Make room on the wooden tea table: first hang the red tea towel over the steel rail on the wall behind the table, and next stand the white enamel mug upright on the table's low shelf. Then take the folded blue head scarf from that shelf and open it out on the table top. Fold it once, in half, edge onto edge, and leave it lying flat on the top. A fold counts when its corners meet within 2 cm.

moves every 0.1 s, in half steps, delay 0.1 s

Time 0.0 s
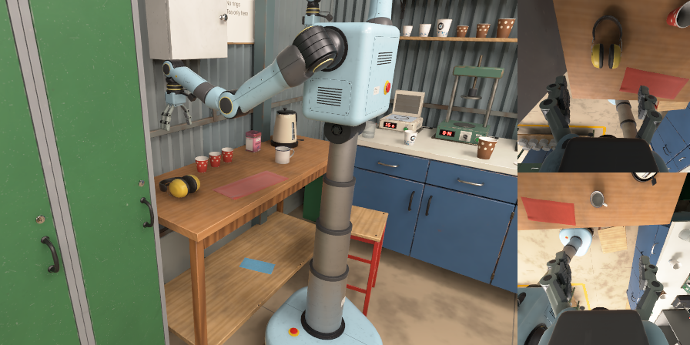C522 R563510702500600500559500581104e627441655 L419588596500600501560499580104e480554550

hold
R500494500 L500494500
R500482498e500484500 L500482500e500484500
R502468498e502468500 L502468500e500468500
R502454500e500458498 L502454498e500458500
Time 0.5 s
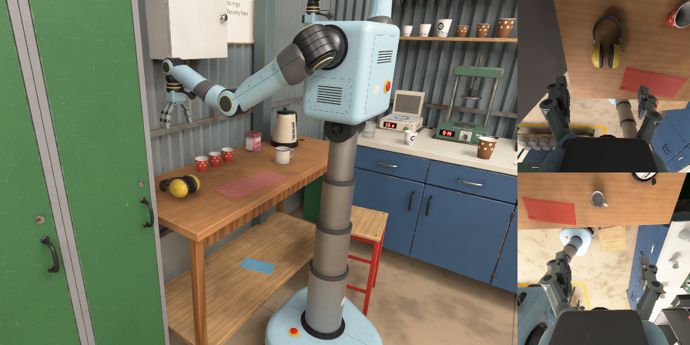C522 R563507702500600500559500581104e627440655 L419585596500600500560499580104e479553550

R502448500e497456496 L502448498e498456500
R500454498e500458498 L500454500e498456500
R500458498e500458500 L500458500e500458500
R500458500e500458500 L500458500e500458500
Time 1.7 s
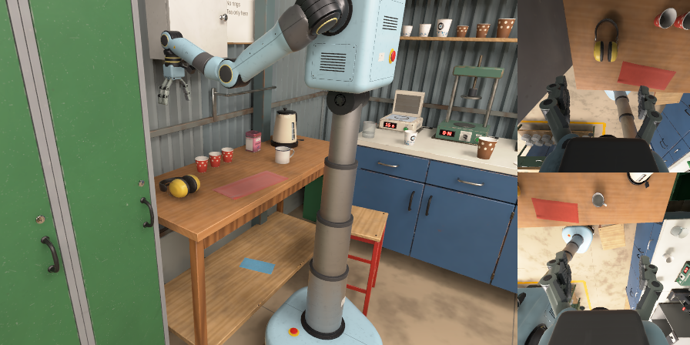C522 R563485702500600500559500581104e627416655 L419563596500600500560499580104e480529550

hold
hold
R509506505 L501506492501500504500
R516518516 L501518482503498508500
R526534529500500502500 L506530469506498511500
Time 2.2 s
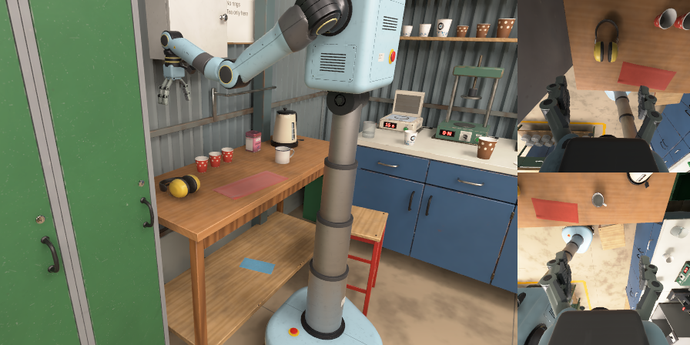C522 R564485702500600500559500581104e627416656 L419563595499600501560500580104e480530549

R536550539501498504500 L510540454507498517500
R543566544499498504500 L516546439507496521500
R545576548499500504500 L522546430508496525500
R543584544501500504500 L530538427508500527500
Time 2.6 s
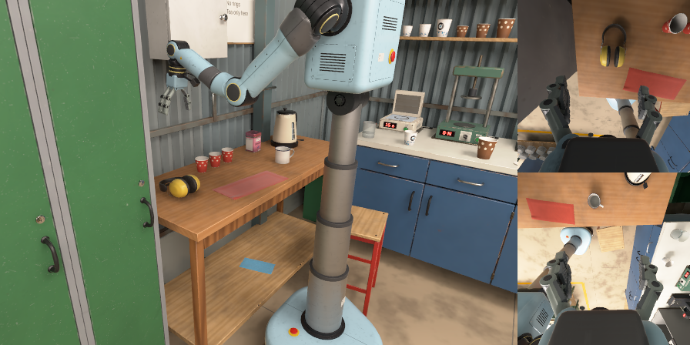C522 R571496710497600499558502581104e636428665 L421571586487599506558503582104e488545539

R538590539503500504500 L540528426508502527500
R533594534503500504500 L548520428506502525500
R528598528503500504500 L553518432505504523500
R523602523503500504500 L552528438503504520500
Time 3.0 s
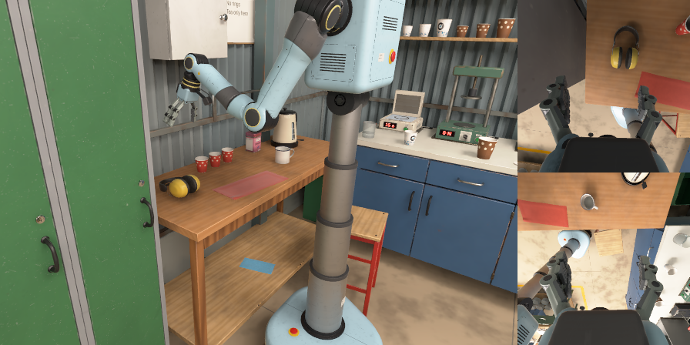C522 R579515719494600499558505581104e647449674 L429578570467594512557510582104e504561520

R519604518501500506500 L551540444502506516500
R512606510 L551554448499506510500
R507608503503502504500 L552564452499506506500
R501606496503502504500 L554568452499508506500
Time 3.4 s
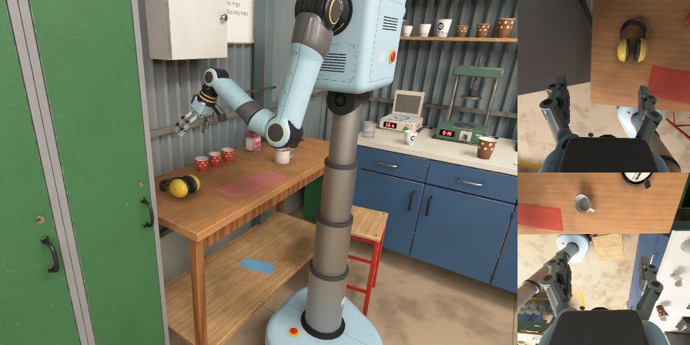C522 R583539723490599498558507581104e653472678 L441586557456589515558516580104e521567501

R497604490503502506500e509610493 L560564451499508506500
R494602487501502504500e505622481 L564556451501508506500
R489598481501502506500e499614480 L568550452501510504500
R484594476 L570544452503510504500
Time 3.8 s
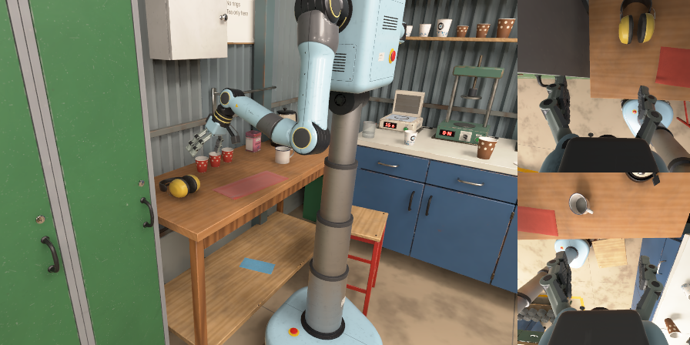C522 R583562722487599499559509580104e655496676 L453600547453586517562519576104e539566485

R480588473503502504500 L572536453503510504500
R475586467501504504500 L576532453503510504500
R473582464501504504500 L578524454504510501500
R470580458501502504500 L579516458504512501500
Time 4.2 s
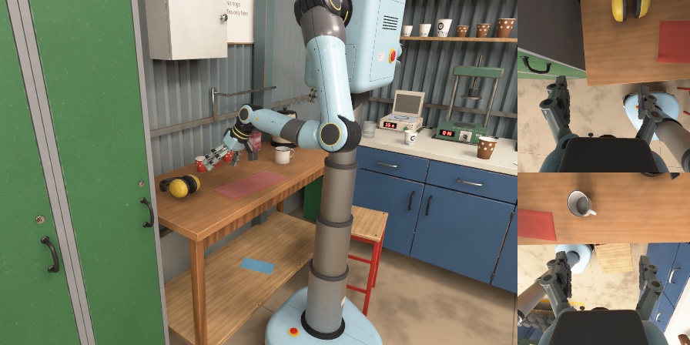C522 R579582716484599499560511579104e653518669 L469608537451585522567520572104e555558469

R467578454501502504500 L579510460504512501500
R463574451501504504500 L574506463504510499500
R460570447501504504500 L563502471506508499500
R456564444 L544500480504506499500
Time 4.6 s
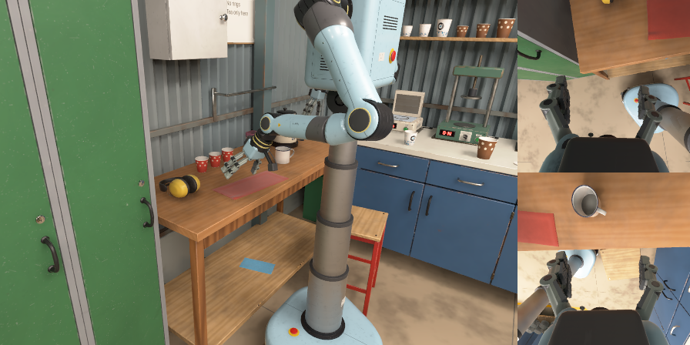C522 R572600706481598499561512578104e647537659 L486611528453583528572519566104e568545456

R453560442500504502500 L527498488502504500500
R451556438501504504500 L511500494
R448552435499504504500
R446548433498504502500
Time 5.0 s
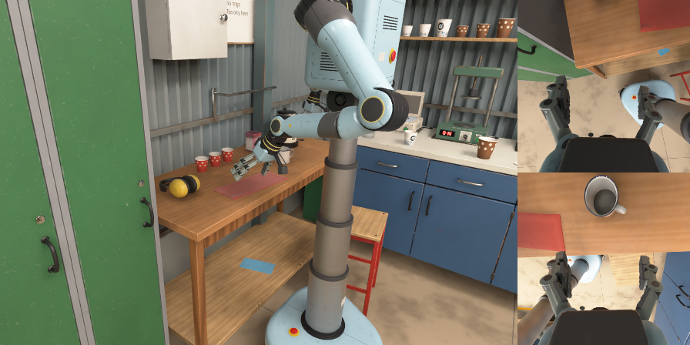C522 R562614693479598500563514577104e638552646 L493610525453583532574517565104e572539452

R444542431500504502500 L500500500
R443536427501504504500
R441530426499504504500
R441524424498504502500
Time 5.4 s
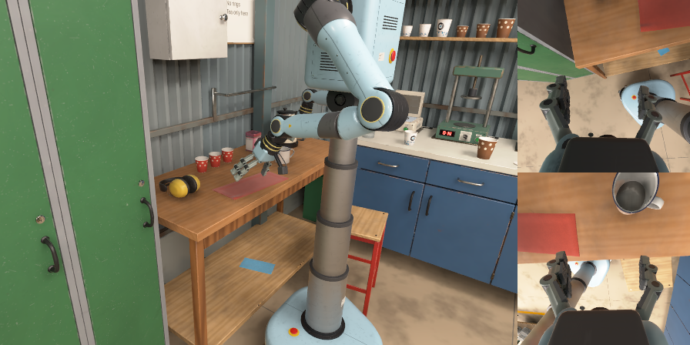C522 R549623677477597500565516575104e627562630 L493611525454583531574517565104e572539452

R438520422498504502500
R436514422498504502500
R438508422498504502500
R443502427
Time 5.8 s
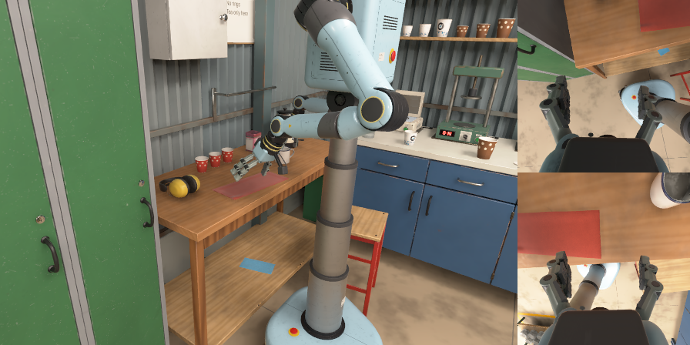C522 R536628660475597499567518573104e614568614 L493611525454583531574517565104e572539452

R451498438498502500500
R464496457498502500500
R478498473
R490500485
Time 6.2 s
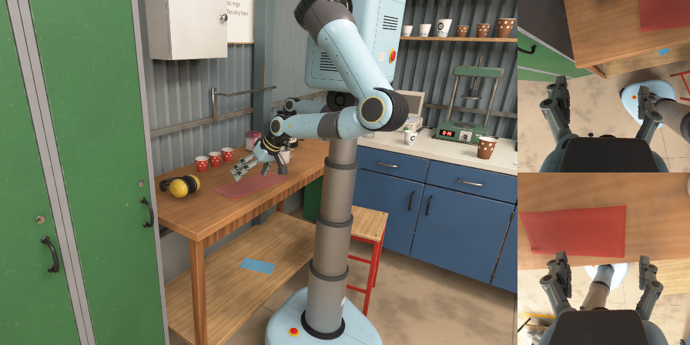C522 R525628647475597499568518571104e604568600 L493611525454583532574517565104e572539452

hold
hold
hold
R496514503499500496500
